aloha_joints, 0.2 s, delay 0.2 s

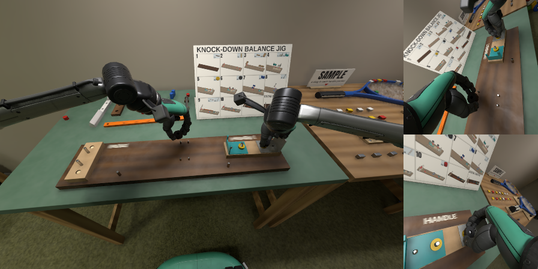R joints 83 65 -80 130 -133 102 -76, 450 -252 73, 0 0 -100, 72 -69 0, 21, tips 15 29 124, 23 64 124, 6 66 125, -10 43 56, -22 42 51. L joints 92 47 -83 116 75 -60 21, 472 34 107, 0 1 -100, -64 77 1, 23, tips 16 -27 125, 24 -64 125, 7 -66 126, -10 -41 61, -21 -40 56. Torso joints 232. Base. Head -5 38. Camera 146 -7 434, 69 -7 -72, -9 -100 1
[1.606, 0.825, -1.445, 2.026, 1.308, -1.043, 0.375, 0.24, 0.016, -0.027, 0.125, 0.024, -0.064, 0.125, 0.007, -0.066, 0.126, -0.010, -0.041, 0.061, -0.021, -0.040, 0.056, 1.447, 1.134, -1.399, 2.272, -2.327, 1.780, -1.322, 0.22, 0.015, 0.029, 0.124, 0.023, 0.064, 0.124, 0.006, 0.066, 0.125, -0.010, 0.043, 0.056, -0.022, 0.042, 0.051, 0.232, 0.000, 0.000, 0.000, -0.088, 0.662]

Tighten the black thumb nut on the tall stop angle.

[1.606, 0.825, -1.445, 2.025, 1.308, -1.043, 0.375, 0.08, 0.016, -0.031, 0.124, 0.024, -0.063, 0.125, 0.007, -0.063, 0.125, -0.010, -0.042, 0.061, -0.021, -0.040, 0.056, 1.447, 1.135, -1.400, 2.273, -2.325, 1.779, -1.325, 0.28, 0.016, 0.025, 0.124, 0.024, 0.067, 0.125, 0.006, 0.070, 0.125, -0.011, 0.043, 0.056, -0.021, 0.042, 0.051, 0.232, 0.000, 0.000, 0.000, -0.088, 0.662]
